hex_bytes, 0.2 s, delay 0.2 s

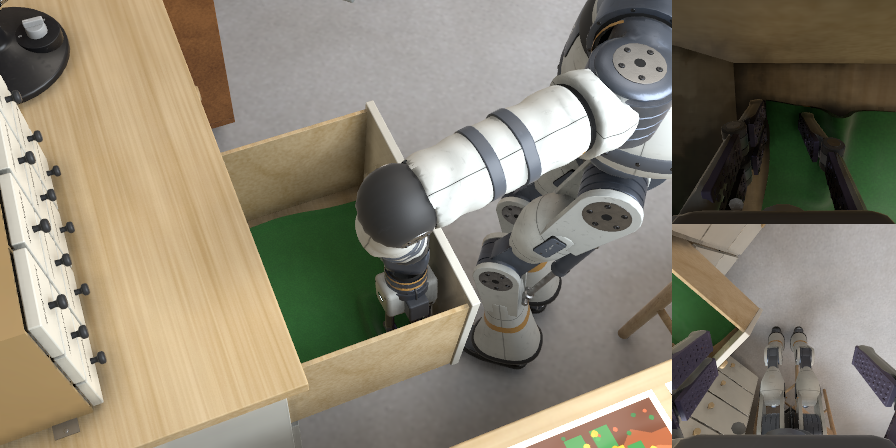R 33 777 911, 0 100 0, 40 0 91, 120. L 118 1161 497, 9 98 -18, -93 2 -37, 35. Camera 1739, 0 86 52, 100 0 0

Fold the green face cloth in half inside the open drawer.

8008008008008008000007FE83080D80A7FE7E7DF3
